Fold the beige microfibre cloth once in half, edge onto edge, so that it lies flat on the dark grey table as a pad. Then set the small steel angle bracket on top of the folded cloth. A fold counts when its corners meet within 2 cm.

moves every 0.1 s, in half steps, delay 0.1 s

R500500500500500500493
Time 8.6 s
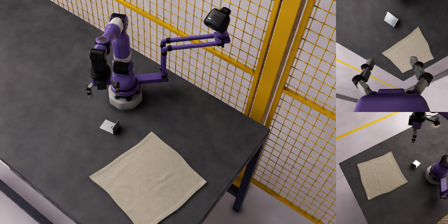C554 R455809495500600500599500513082

R497512487
R492530468500502500481
R486550449500506500500
R481566433500508500470
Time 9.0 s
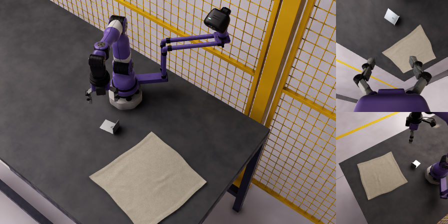C554 R453814490500600500599500512073

R479582421500510500500
R477592415498512501487
R475598417498512501500
R476604418497512500500
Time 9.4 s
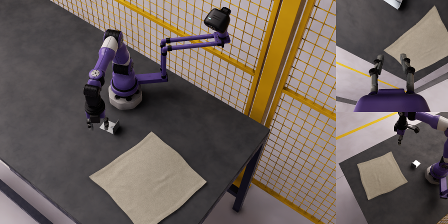C554 R449832473500600501600500504040

R480604426497510500500
R482602434498510501500
R485594447
R489582462497504500500
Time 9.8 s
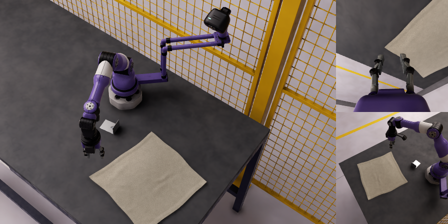C554 R444855458500600502600500496040

R492566475
R496552485
R499534493
R502514499498500501500
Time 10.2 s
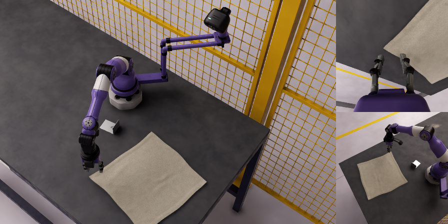C554 R443869453500600501600500495040

R500502500
hold
hold
R500512500
R500530500
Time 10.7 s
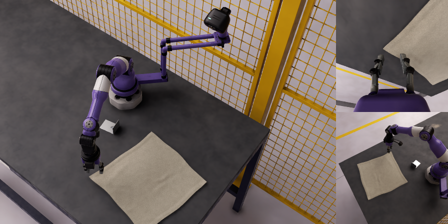C554 R443869453500600500600500495040

R500542500
R500544500
R500538500
R501530502
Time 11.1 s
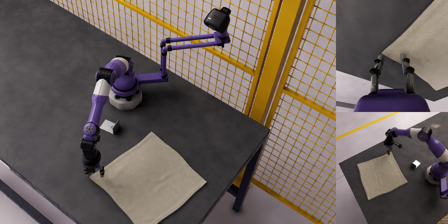C554 R443878453500600500600500495040

R500518500
R500506500500500500492
R503502500
R504502499500500500490
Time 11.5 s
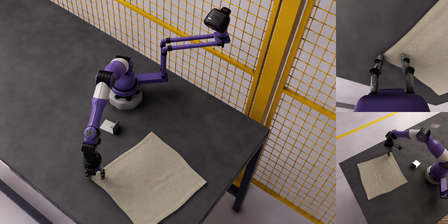C554 R443881453500600500600500495040

R507502499
R510502500
R510502500500500500490
R510502500500500500490
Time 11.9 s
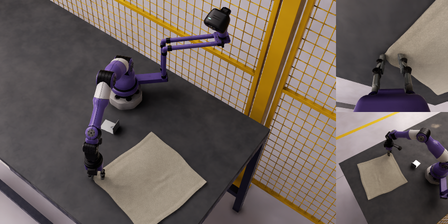C554 R444881453500600500600500495030

R511502501500500500490
R513504500500500500490
R510504500500500500492
R506502501500500500495
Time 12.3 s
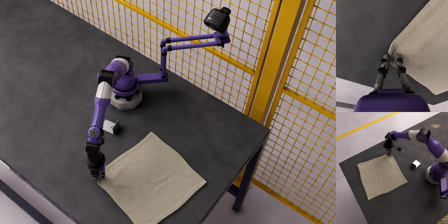C554 R447881453500600500600500495011

R501502502
hold
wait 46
R504486505500498500500
R510460510500492500500
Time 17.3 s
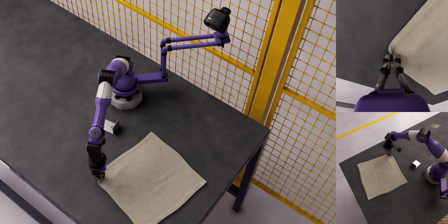C554 R447881453500600500600500495004

R517434514500478500500
R525420521502462499500
R536418528503450500500
R542420532501442502500
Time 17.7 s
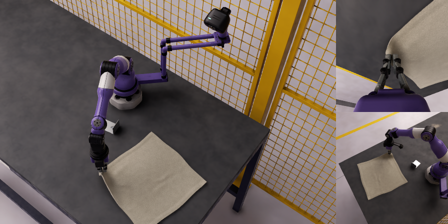C554 R451868456500600500599500511004

R546424537500440500500
R551432543502438499500
R557444547502442499500
R561456548502448499495
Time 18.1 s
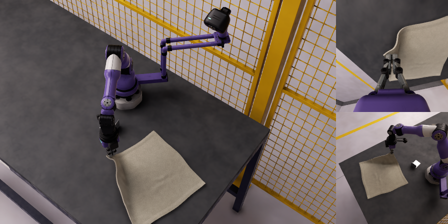C554 R461852464499600499585501553002

R557468547503458500500
R549482540503472500500
R533492527502484499500
R515498511
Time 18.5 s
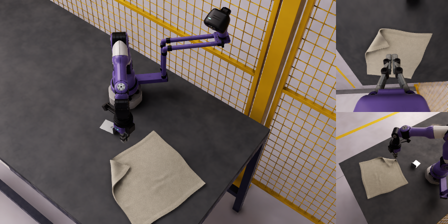C554 R473845474499600499564501577002

R503500503502498499500
hold
R500500500
hold
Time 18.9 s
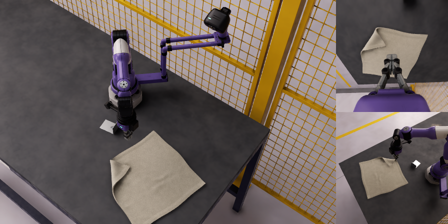C554 R475844475500600500562500579000

R500500500500500500529
R497514490500510500500
R488536473500524500540
R484558462498542501540
R483576457497560503540
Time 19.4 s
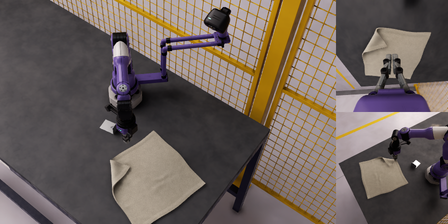C554 R474848472500600500568500573011

R485586460497560503520
R489590468497548503500
R493584479497530503500
R497572490498512501500
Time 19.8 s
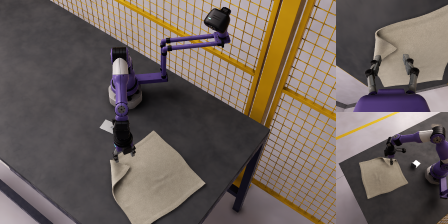C554 R471867464498600500592502540053

R499554496
R499538498
R500524500
R500510500500500500495
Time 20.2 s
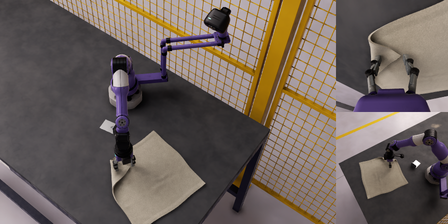C554 R470879463497600500594503535053

R500500500
R497498500500500500490
R494498499
R493498498500500500490
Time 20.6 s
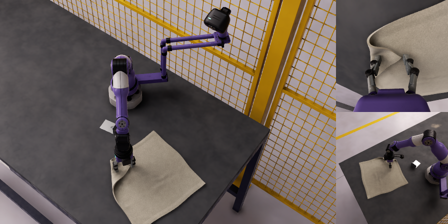C554 R470880463497600500594503535052

R495496497500500500490
R493498498500500500490
R492498496500500500490
R491498495500500500490
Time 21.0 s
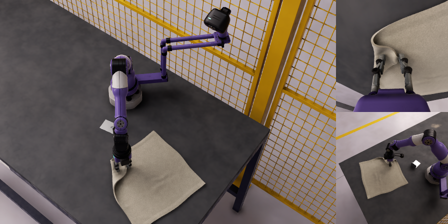C554 R469880462497600500594503535032

R489500496500500500490
R490500498500500500490
R490500498500500500492
R489500496500500500494
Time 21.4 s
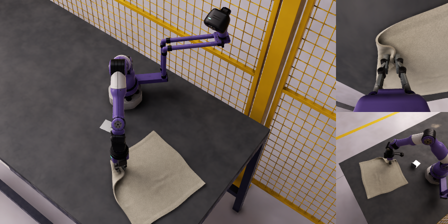C554 R466880461498600500594502535013

R491500495
hold
hold
hold
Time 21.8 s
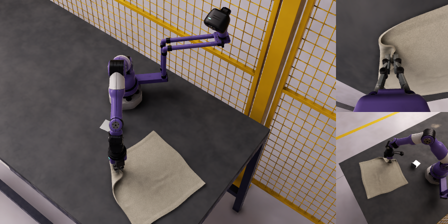C554 R465880461498600500594502535006

R500500500498500501490
hold
hold
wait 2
R497476503
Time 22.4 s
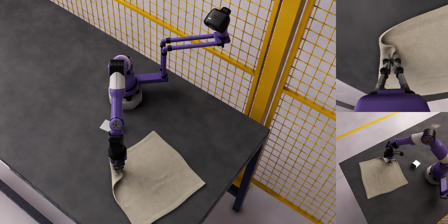C554 R465880461497600499594503535004

R494452505500498500500
R494436508502490499500
R496426511502480499500
R503420516502470499500
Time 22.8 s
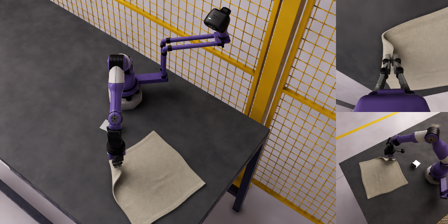C554 R464870462498600499593503538004

R511422522503464497500
R519428529503460497500
R527434535502458499500
R533444543502460499500
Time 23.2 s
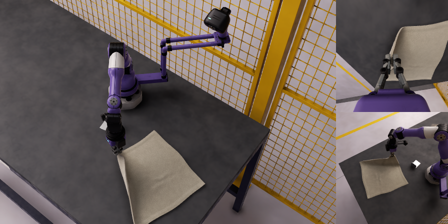C554 R466853466499600499580501560004

R534456547502466499500
R531472547503474500500
R525486539503482500500
R513496523
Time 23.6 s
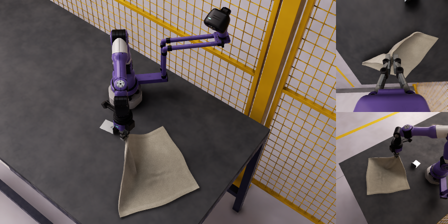C554 R473843476499600499563501578004

R505500509
R501500502
hold
hold
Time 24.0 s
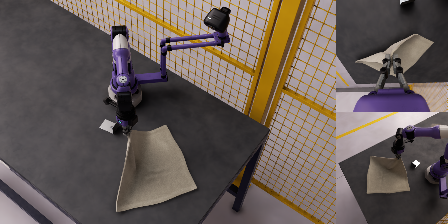C554 R475843479500600500560500580004

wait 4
R515474503500480500500
R535452505500460500500
R557460512502444499500
R573480520502432499500
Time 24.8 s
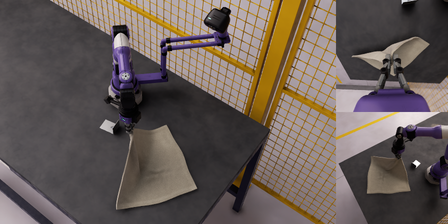C554 R478837479499600500547501588004

R580494525500426500500
R579504526502430499500
R569508524500446497500
R555508517500464497500
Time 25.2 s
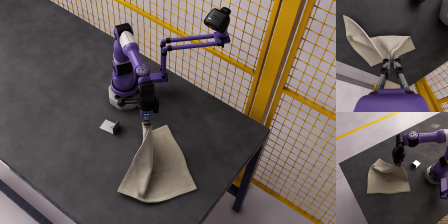C554 R495835484499600500497500600004

R532506510502480499500
hold
hold
hold
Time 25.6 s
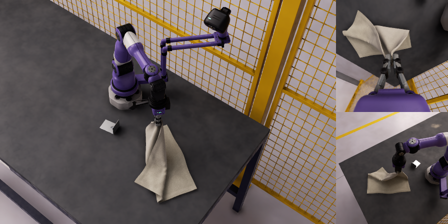C554 R502836487500600500480500598004

hold
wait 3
R488520510500506500500
R477544522500516500500
R474564532500528500500
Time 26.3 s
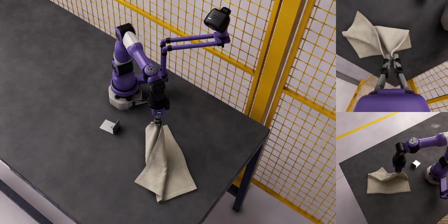C554 R501838488500600500482500598004

R479578538500536500500
R495586541500542500500
R510588541500546500500
R522582542500544500500
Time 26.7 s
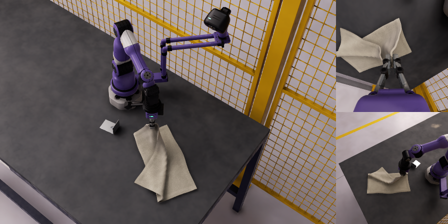C554 R498855496500600500508500600004

R529574544500538500500
R529562541500528500500
R527548535502518499500
R521536529502510499500
